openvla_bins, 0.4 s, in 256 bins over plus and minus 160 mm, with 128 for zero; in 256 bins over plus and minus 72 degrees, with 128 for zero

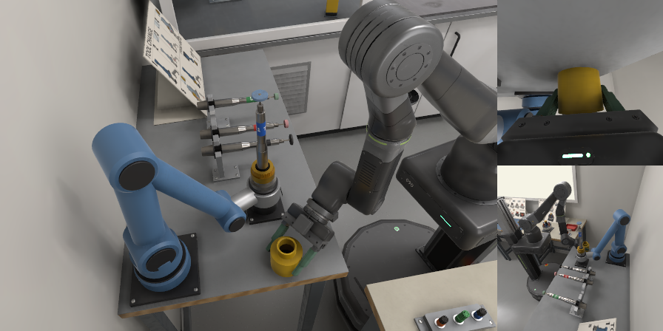R 82 218 771, -57 82 9, 67 53 -52, 73. Camera 758, -6 -66 -75

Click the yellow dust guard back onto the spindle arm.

128 126 126 128 128 128 146
